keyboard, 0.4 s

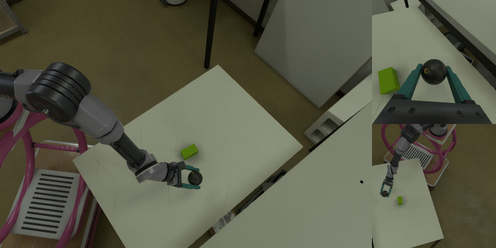R 40 1017 241, 73 68 2, 3 0 -100, 59. Camera 1828, 0 90 43, 100 0 0

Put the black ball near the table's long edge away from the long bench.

> r1 w8 x10
